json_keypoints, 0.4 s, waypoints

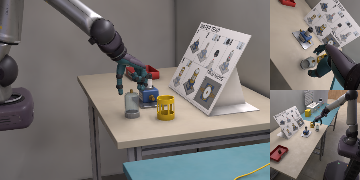R 482 -135 99, 0 0 -100, 92 39 0, 69, tips 15 4 124, 24 89 125, 6 89 125, -10 40 66, -22 39 60. Base. Camera 137 -1566 494, 23 94 -26, 97 -25 -3
{"arm": {"points": [482.3, -134.7, 218.6, 441.0, -152.3, 98.7, 523.2, -117.4, 98.5], "thumb": [14.6, 4.5, 124.0], "index": [24.1, 88.7, 125.2], "middle": [6.1, 88.8, 125.0], "ring": [-10.2, 40.4, 65.8], "little": [-21.7, 38.7, 59.7]}, "base": [0.0, 0.0, 0.000]}

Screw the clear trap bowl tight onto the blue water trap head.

{"arm": {"points": [481.8, -134.2, 188.0, 440.8, -153.2, 68.2, 521.9, -115.5, 67.8], "thumb": [14.7, 4.2, 124.0], "index": [24.1, 88.9, 125.2], "middle": [6.1, 89.0, 125.0], "ring": [-10.3, 41.1, 65.7], "little": [-21.6, 39.0, 59.0]}}
